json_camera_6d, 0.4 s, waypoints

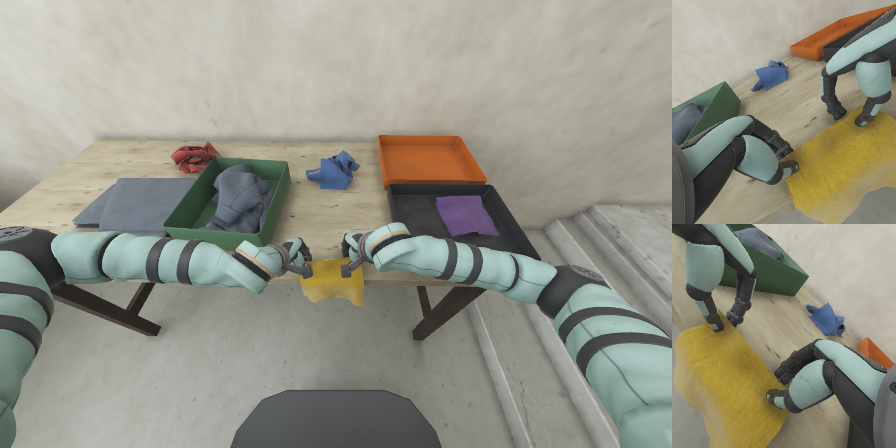R 33 88 571, -14 66 74, -28 -74 61, 18, tips 13 24 104, 18 55 106, 4 55 105. L -71 97 557, 34 59 73, 4 77 -64, 2, tips 13 -31 104, 18 -46 105, 4 -46 105. Base. Head 0 40. Camera 1319, 0 -64 -77
{"right": {"position": [0.033, 0.088, 0.571], "rotation": [-0.949, 0.125, -0.289, -0.284, -0.737, 0.613], "gripper": 0.018, "thumb": [0.013, 0.024, 0.104], "index": [0.018, 0.055, 0.106], "middle": [0.004, 0.055, 0.105]}, "left": {"position": [-0.071, 0.097, 0.557], "rotation": [0.939, -0.249, -0.239, 0.042, 0.771, -0.636], "gripper": 0.002, "thumb": [0.013, -0.031, 0.104], "index": [0.018, -0.046, 0.105], "middle": [0.004, -0.046, 0.105]}, "base": [0.000, 0.000, 0.000], "head": [0.000, 0.699]}

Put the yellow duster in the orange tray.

{"right": {"position": [0.033, 0.092, 0.575], "rotation": [-0.949, 0.125, -0.289, -0.284, -0.736, 0.614], "gripper": 0.018, "thumb": [0.013, 0.025, 0.104], "index": [0.018, 0.054, 0.105], "middle": [0.004, 0.055, 0.105]}, "left": {"position": [-0.071, 0.097, 0.557], "rotation": [0.939, -0.249, -0.239, 0.042, 0.771, -0.636], "gripper": 0.000, "thumb": [0.013, -0.037, 0.102], "index": [0.017, -0.041, 0.103], "middle": [0.004, -0.043, 0.104]}, "base": [0.000, 0.000, 0.000], "head": [-0.001, 0.699]}
